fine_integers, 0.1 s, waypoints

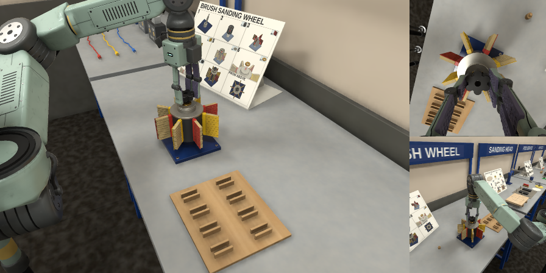R 618 213 1017, 1 0 -100, 91 41 1, 40. Base. Camera 367 -442 1396, 34 73 -60, 90 -43 -2
61787,21271,101729,17058,26316,48,4026,0,0,0

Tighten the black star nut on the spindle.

61682,21268,101768,17174,26269,-2,2409,-73,12,0
